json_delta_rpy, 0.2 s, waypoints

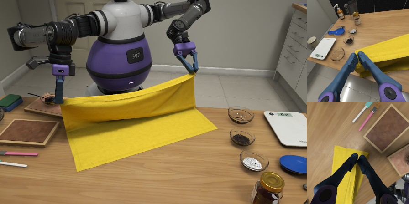R 511 -579 932, 9 -26 -96, -93 31 -17, 2. L 651 -77 949, 80 -29 -53, -34 -94 -1, 2. Camera 1231 -802 1356, -64 56 -53, 65 76 2

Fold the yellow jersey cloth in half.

{"right": {"position": {"x": -16.3, "y": 4.7, "z": 13.0}, "rotation": {"roll": 0.1, "pitch": 0.3, "yaw": -0.1}, "grip": 0.06}, "left": {"position": {"x": -19.4, "y": 5.7, "z": 15.0}, "rotation": {"roll": 0.0, "pitch": 0.2, "yaw": 0.0}, "grip": 0.05}}
